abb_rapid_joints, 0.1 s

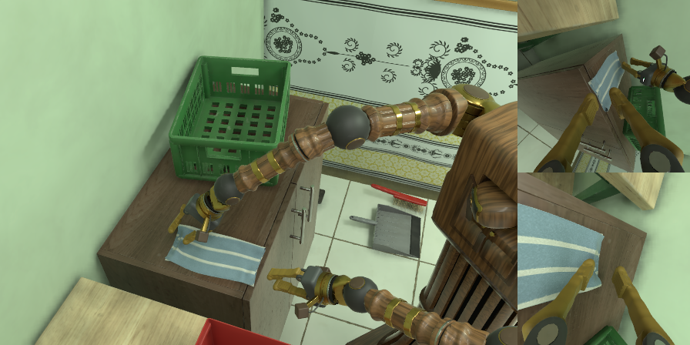R joints 105 3 -18 52 7 -17 -54, 725 -397 55, 56 -27 -78, 53 -61 59, 30. L joints 88 6 66 80 6 19 4, 574 -161 69, 53 -73 -42, 25 -34 91, 20. Torso joints 395. Camera 860 368 1048, -29 -63 -72, -90 43 -1
T_ROB_R: MoveAbsJ [105.4,2.7,-18.1,52.0,7.1,-16.8,-53.6], vmax, fine, tool0;
T_ROB_R: g_MoveTo 30.4;
T_ROB_L: MoveAbsJ [87.7,6.0,65.6,80.1,5.6,18.6,4.1], vmax, fine, tool0;
T_ROB_L: g_MoveTo 19.9;
Set_torso [394.8];

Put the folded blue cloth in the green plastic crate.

T_ROB_R: MoveAbsJ [110.9,1.5,-18.0,57.9,6.8,-16.6,-54.1], vmax, fine, tool0;
T_ROB_R: g_MoveTo 34.7;
